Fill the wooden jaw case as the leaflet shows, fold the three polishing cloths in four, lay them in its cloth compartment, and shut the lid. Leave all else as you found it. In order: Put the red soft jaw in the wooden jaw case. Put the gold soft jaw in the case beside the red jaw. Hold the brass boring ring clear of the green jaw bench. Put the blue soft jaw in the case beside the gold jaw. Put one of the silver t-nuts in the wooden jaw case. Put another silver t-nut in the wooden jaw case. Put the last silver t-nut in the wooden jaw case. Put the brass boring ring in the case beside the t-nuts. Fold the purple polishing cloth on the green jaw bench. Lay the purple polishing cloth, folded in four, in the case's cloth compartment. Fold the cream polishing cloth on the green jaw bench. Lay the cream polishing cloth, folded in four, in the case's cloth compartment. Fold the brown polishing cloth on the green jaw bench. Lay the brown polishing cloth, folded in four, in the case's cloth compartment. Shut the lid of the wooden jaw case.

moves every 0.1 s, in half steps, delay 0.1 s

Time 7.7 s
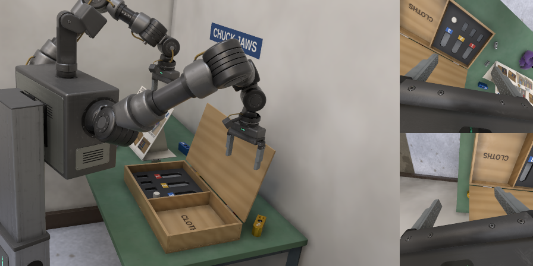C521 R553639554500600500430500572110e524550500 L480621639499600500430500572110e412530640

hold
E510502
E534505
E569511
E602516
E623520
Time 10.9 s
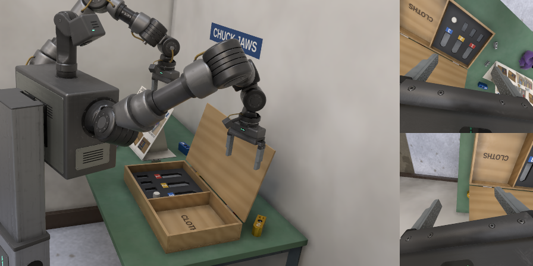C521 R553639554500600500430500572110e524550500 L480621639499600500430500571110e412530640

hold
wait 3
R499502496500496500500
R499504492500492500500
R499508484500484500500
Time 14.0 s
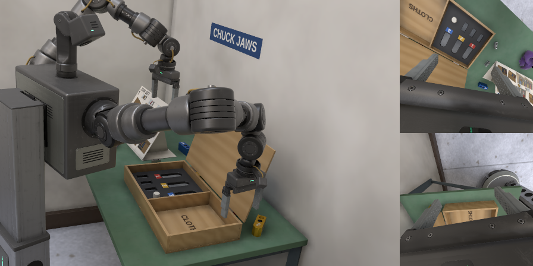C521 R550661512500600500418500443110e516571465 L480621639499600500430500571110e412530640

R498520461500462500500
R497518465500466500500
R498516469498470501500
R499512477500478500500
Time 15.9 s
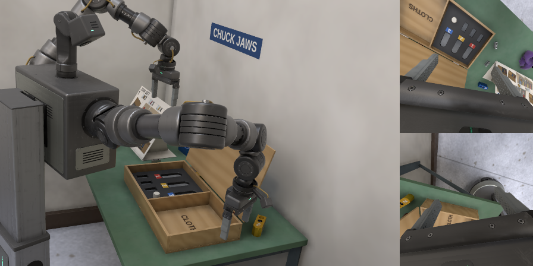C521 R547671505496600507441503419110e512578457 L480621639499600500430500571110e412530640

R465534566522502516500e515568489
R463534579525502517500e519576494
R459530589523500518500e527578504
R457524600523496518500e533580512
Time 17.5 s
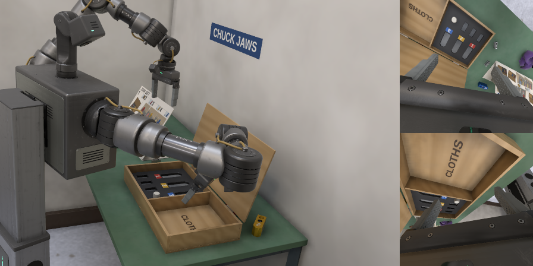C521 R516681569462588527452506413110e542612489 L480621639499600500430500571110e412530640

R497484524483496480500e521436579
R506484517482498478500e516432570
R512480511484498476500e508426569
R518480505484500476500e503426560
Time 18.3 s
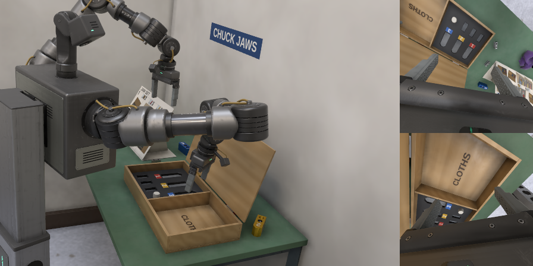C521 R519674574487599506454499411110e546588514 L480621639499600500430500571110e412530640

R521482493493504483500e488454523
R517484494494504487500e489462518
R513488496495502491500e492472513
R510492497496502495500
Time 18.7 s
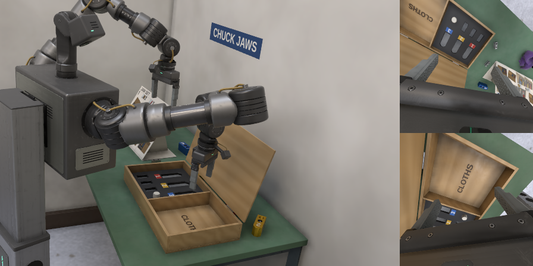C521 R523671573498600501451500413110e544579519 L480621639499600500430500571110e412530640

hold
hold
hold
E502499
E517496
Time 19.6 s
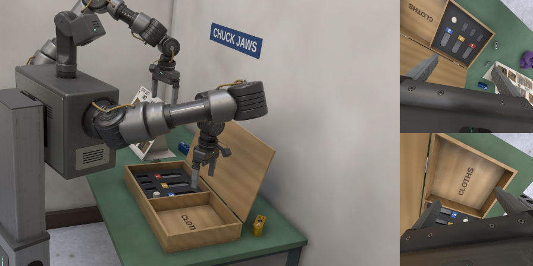C521 R524670572500600500451500413110e544577520 L480621639499600500430500571110e412530640

E649469
E647469
E631473
E604478
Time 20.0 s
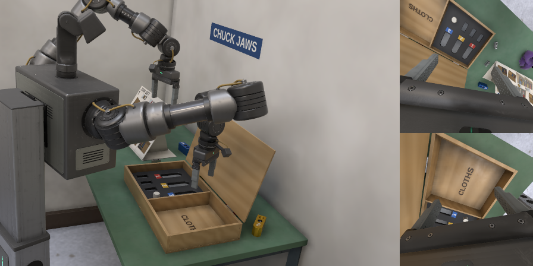C521 R524670572500600500451500413110e544577520 L480621639499600500430500571110e412530640

E567486
hold
hold
hold
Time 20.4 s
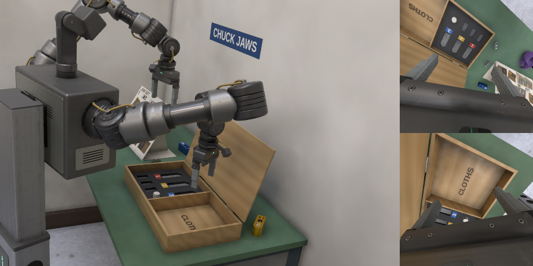C521 R524670572500600500451500413110e544577520 L480621639499600500430500571110e412530640

hold
hold
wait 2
B500500503
B500500511
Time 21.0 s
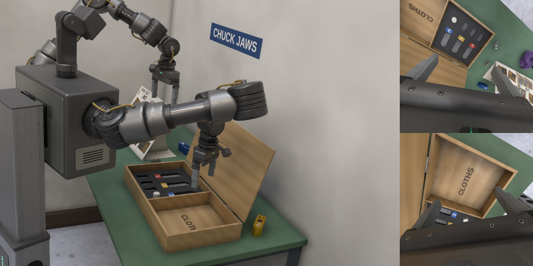C521 R524670572500600500451500413110e544577520 L480621639499600500430500571110e412530640

B500500521
L497500503 B500500531
B500500539
B500500548
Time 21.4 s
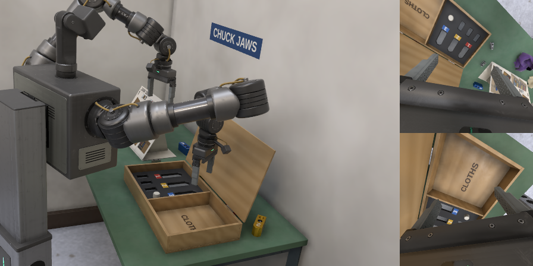C521 R523670580500600500456500410110e545577527 L474621644499600500426500567110e408530641

R497498503 L497500503 B500500555
R497500503500498500500 B500500563
B500500569
B500500575
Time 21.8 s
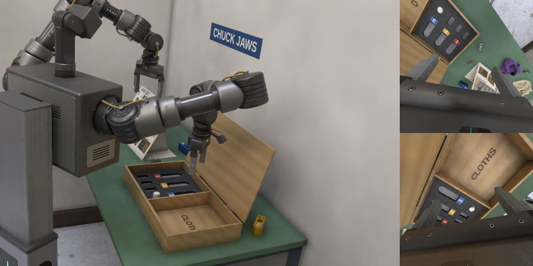C521 R518670601500600500472500404110e549577551 L460621655499600500416500554110e396530642

B500500580
R498498501 B500500583
L497498499 B500500586
B500500586
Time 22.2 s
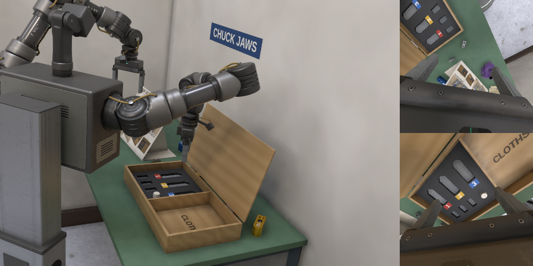C521 R505670628500600500495500400110e547577585 L436621668499600499406500533110e378530640

L497498499 B500500588
B500500587
B500500585
R500500500 B500500583
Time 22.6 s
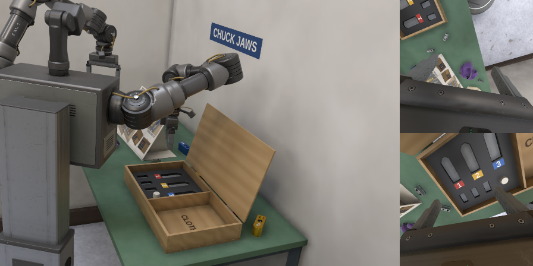C521 R486670652500600500519500402110e536577620 L409621674500600499400500509110e359530633

B500500578
B500500574
B500500566
L502500498 B500500561
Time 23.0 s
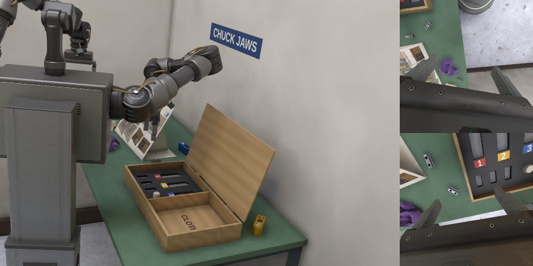C521 R461670671500600499542500409110e515577656 L381621673500600499401500485110e341530620

B500500553
R502500498 B500500545
B500500536
L504500499 B500500527
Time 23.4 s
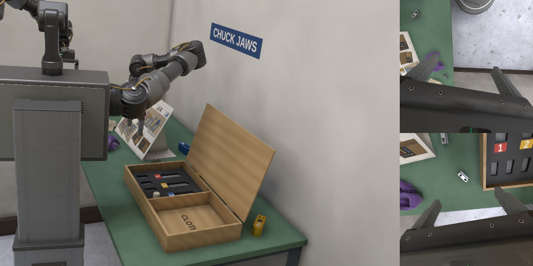C521 R447670678500600500553499415110e504577668 L367621671500600499404500473110e335530613

B500500517
R502500499 B501500508
B506500502
R503500499 B518500500
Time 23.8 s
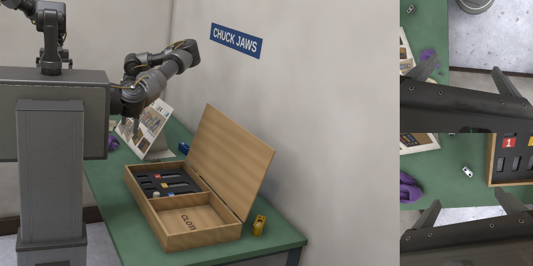C521 R442670680500600500557500418110e498577674 L363621669500600499405500469110e332530610

R501500503500502500500 B532500499
L496504511 B546500499
B556500500
B563500500
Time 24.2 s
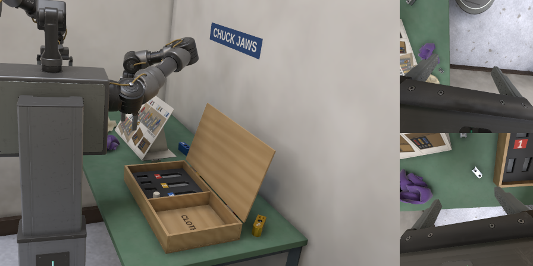C521 R438670693500600500556500417110e495577685 L359621682500600500405500469110e328530621

B566500500
B564500500
B559500500
R499498496 B551500500
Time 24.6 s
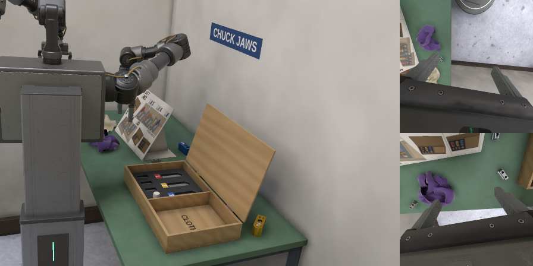C521 R430670719500600500556500417110e487577710 L351621709500600499405500469110e321530646

B541500500
B528500500
B513500499
B504500496
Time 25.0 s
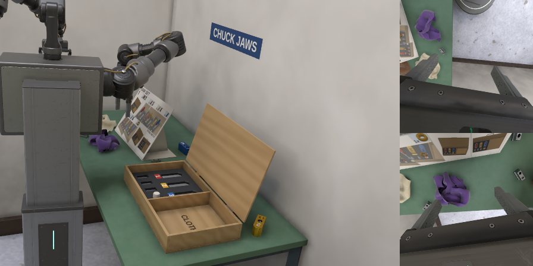C521 R425670734500600499556499417110e481577726 L346622724500600499405500469110e315530662

B500500490
B500500482
B500500473
R503502505 B501500465
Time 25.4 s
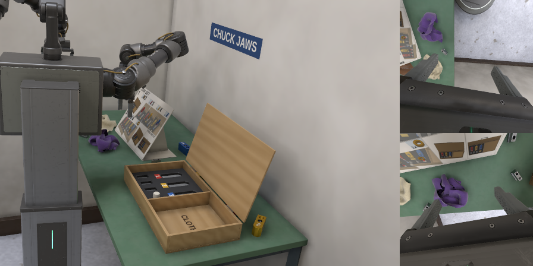C521 R429670731500600500553500415110e484577725 L350621723500600500404500472110e316530665

R503502503 B502500458
L504498499 B502500450
B502500444
B502500438
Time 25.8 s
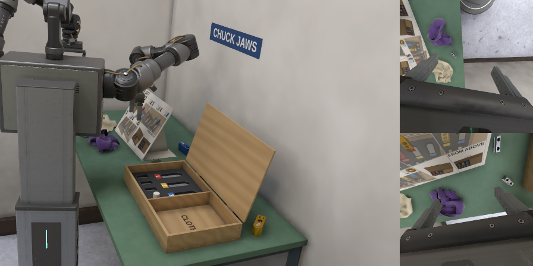C521 R444670725500600500542500409110e496577712 L364621728500600499401500485110e322530672

B503500432
R500500500 B503500425
B503500421
R502500498 B503500418
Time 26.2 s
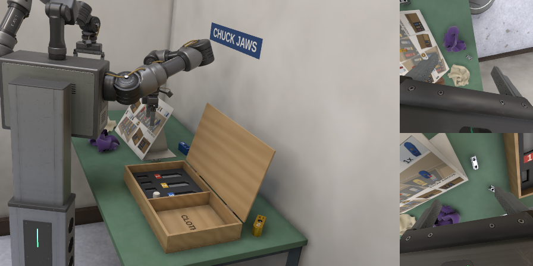C521 R464670711500600500523500403110e513577690 L386621730500600499400500504110e335530683

B503500416
B504500414
L500500498 B504500412
B504500409
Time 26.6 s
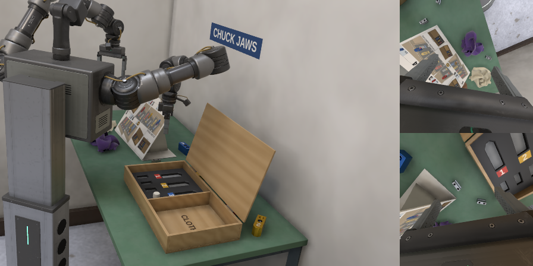C521 R485670689500600500499500400110e527577657 L414621725499600499404500528110e352530693

B503500412
B503500412
B503500413
B504500416
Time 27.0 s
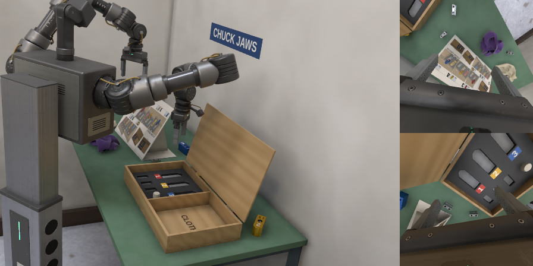C521 R501670661500600500474500403110e533577620 L441621715499600499414500552110e373530699

B504500420
B503500422
B503500427
B503500433
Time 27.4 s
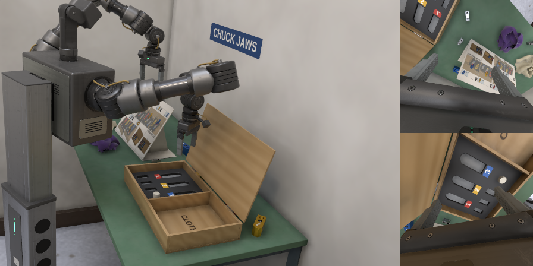C521 R509670632500600500451500413110e528577579 L464621698499600500430500571110e397530699

L497498500 B503500438
B502500446
B502500452
L498500503 B502500460
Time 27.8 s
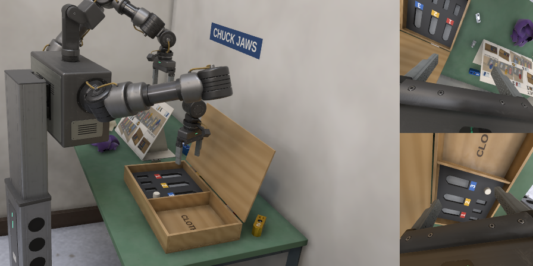C521 R510670613500600500439500421110e522577561 L475621685499600500441500581110e407530697

B501500467
R501500503 B501500475
B501500483
R500498504 L498500503 B501500491
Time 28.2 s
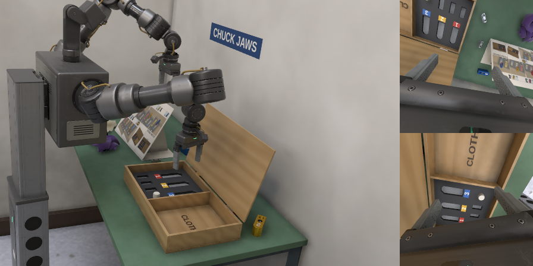C521 R509670602500600500432500427110e516577546 L481621677499600500448500586110e416530694

hold
L498500503
R499500502
hold
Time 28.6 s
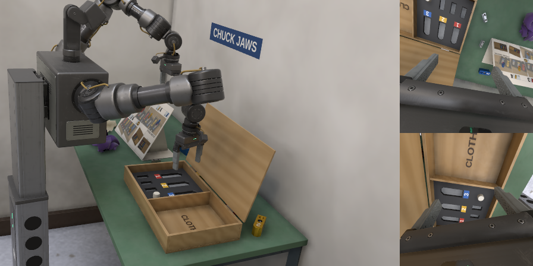C521 R509670602500600500432500427110e515577546 L481621677499600500449500586110e416530694

hold
hold
hold
hold
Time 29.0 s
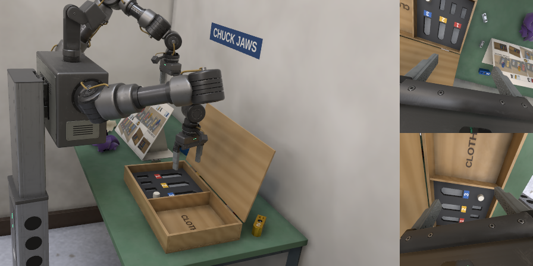C521 R509670602500600500432500427110e516577546 L481621677499600500449500586110e416530694

R502500497500502500460 L500500504497498501460
R503500490500502500460 L501502505494494503460
R508500482500504500460 L503504511490488506460
R511500477500506500462 L505506515486484508460
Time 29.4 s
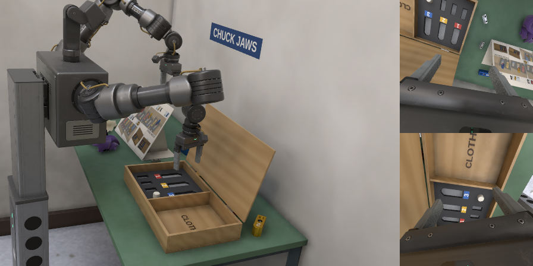C521 R509670601500600500431500428096e515578545 L481621677498600497447501585092e417531695

R517502468500510500500 L508508521481478509460
R521502461500512500500 L509508524477476512470
R524502451500516500500 L510508527474474513500
R525502445500516500500 L508508526474474513500
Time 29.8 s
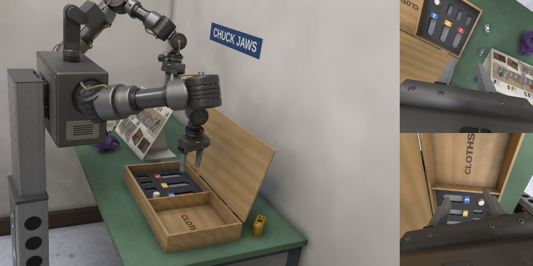C521 R513670595500600500426500432065e514580539 L483622681493599484435507576040e419535705

R527504442498518499500 L508506526474472513500
R529504438498518499500 L509506524476472514500
R531502439500518500500e474516445 L511506525476472514500
R528502440500518500500 L513508526474472513500
